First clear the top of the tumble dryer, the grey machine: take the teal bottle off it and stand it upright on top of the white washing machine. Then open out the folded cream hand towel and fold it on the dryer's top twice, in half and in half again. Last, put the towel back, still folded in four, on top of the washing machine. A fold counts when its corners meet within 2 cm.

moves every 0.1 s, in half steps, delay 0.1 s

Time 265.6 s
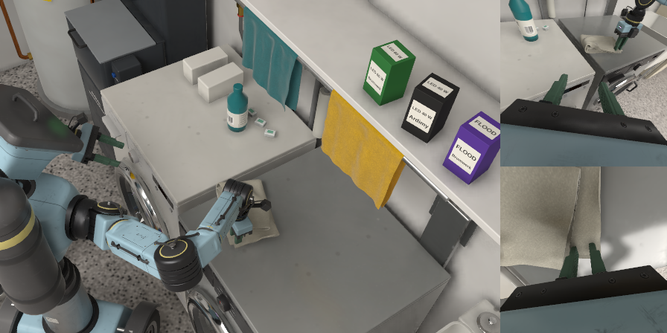C551 R502857470500600501546501411021e468783406 L413825520588547498494507400058e313839558

R533502451499482498500
R536502453497480499500
R536502453498480501500
R533502456500482500500
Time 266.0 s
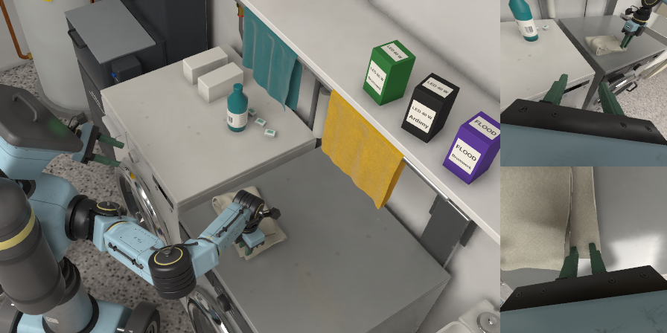C551 R509857460500600500558500419021e465785402 L413825520588547498494507400058e313839558

R527502464499486498500
R519502476497490499500
hold
hold
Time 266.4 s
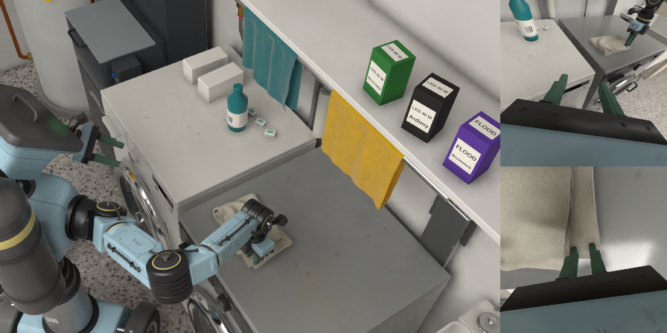C551 R513857454500600500565500424021e464786400 L413825520588547498494507400058e313839558

hold
hold
R500488500500502500500
R500474504500504500506
R495460517500506500500
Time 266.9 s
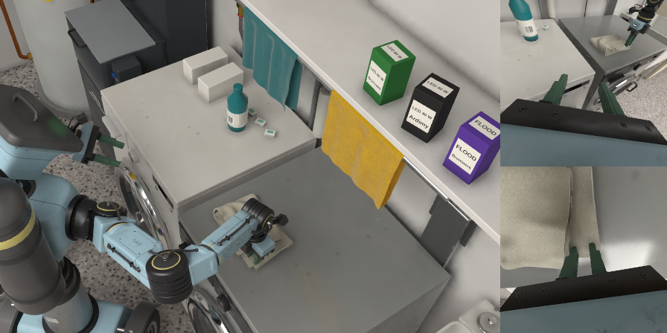C551 R514855454500600500565500424021e463786400 L413825520588547498494507400058e313839558

R492456535500510500507
R485468559500512500500
R479484576500510500500
R479492576500510500500
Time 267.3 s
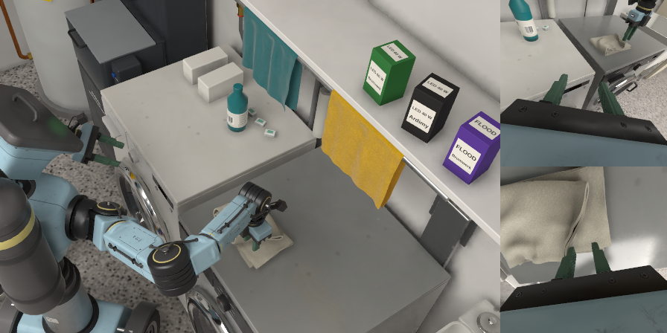C551 R511847463500600500559500419031e465783403 L413825520588547498494507400058e313839558

R484494566500508500503
R488494547502506499500
R490496531503504501500
R495498517
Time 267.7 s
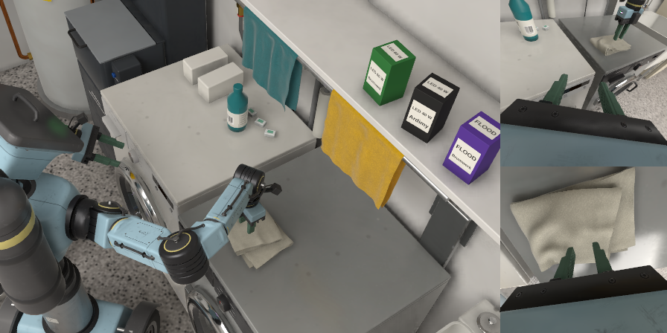C551 R508846476501600500554500416034e471782411 L413825520588547498494507400058e313839558

hold
hold
hold
R502518499
R504536499
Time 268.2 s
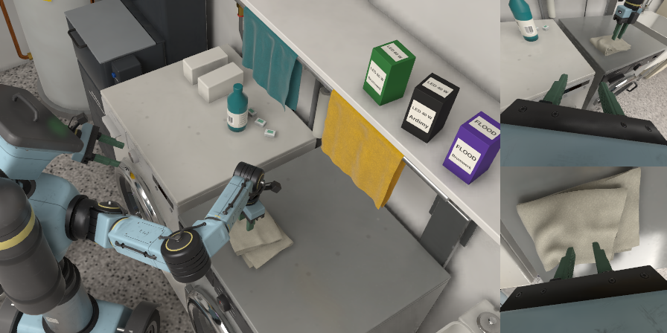C551 R508846477500600500554500416034e472782412 L413825520588547498494507400058e313839558

R502542499
R500536500499500498500
R500520500
R500506500500500500497
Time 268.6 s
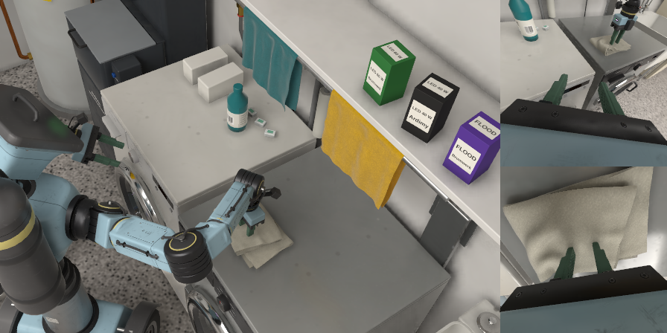C551 R508854477500600500554500416034e473784412 L413825520588547498494507400058e313839558

R500502500500500500490
hold
R500500500500500500509
hold
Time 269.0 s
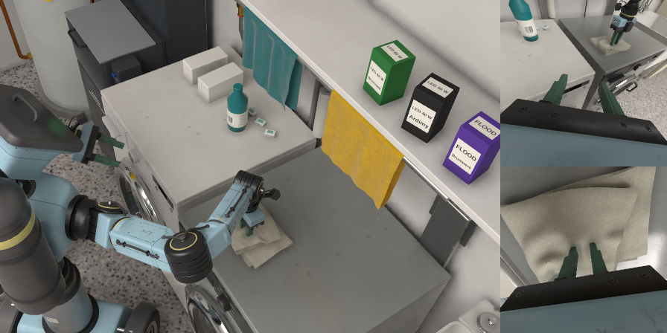C551 R508855477501600500554500416024e473784412 L413825520588547498494507400058e313839558

hold
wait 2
R500502500
R500504500
R500506500
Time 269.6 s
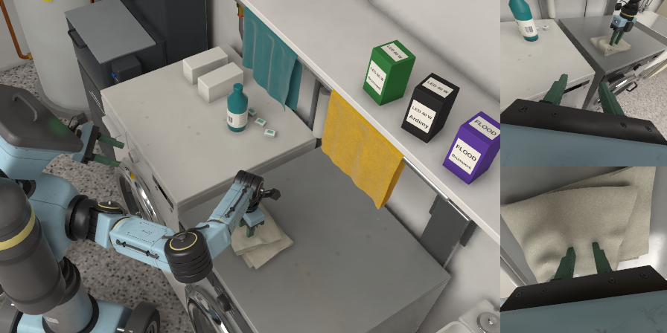C551 R508854477501600500554500416033e473784412 L413825520588547498494507400058e313839558

R500506500
hold
hold
R500504500
R500506500
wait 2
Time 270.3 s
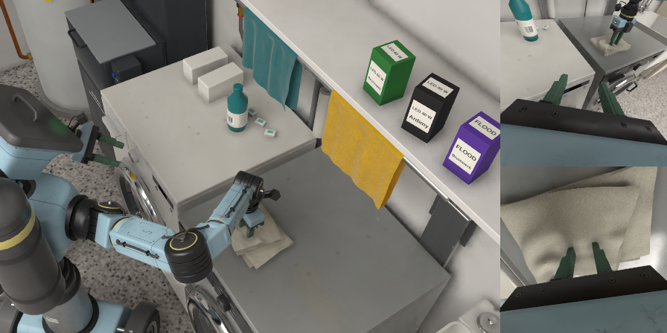C551 R508855477501600500554500416032e474784412 L413825520588547498494507400058e313839558

R500504500498500501490
R500504500498500501490
R500506500500500500490
R501506497500500500490
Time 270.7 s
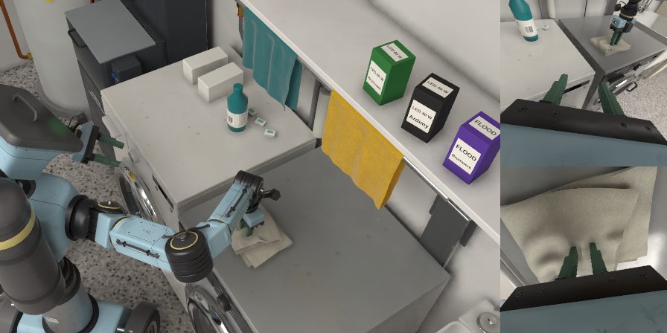C551 R508855477501600500554499416022e474784413 L413825520588547498494507400058e313839558

R501504497500500500490
R500504500501500502493
R500506500501500502495
hold
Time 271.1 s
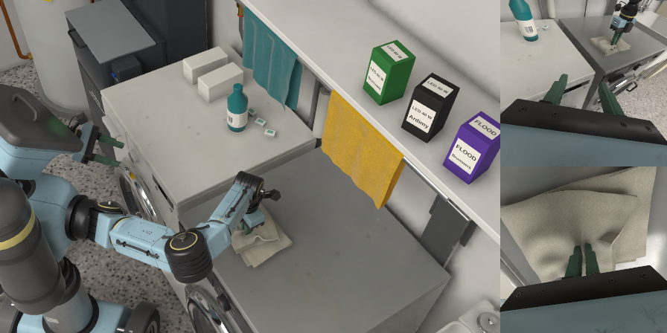C551 R508855477500600500554500416007e474784412 L413825520588547498494507400058e313839558

hold
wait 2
R497488503
R495476508498500501500
R495472508
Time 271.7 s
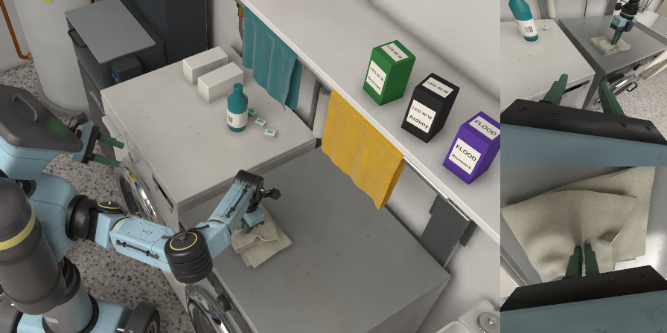C551 R508853477500600500554500416007e473784412 L413825520588547498494507400058e313839558

R496472508
R498482505
hold
R500500500
